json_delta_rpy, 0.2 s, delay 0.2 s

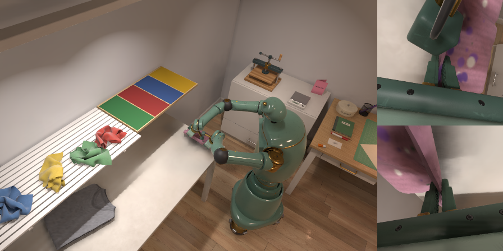R 648 -88 833, 32 -33 -89, 44 88 -17, 7. L 511 -18 832, 35 -35 -87, -44 -88 17, 8. Base. Camera 495 1295 2302, 9 -71 -70, -98 -20 8

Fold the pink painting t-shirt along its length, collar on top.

{"right": {"grip": 0.04}, "left": {"grip": 0.06}, "base": {"forward": 14.8, "left": 31.5, "turn_left": -0.1}}
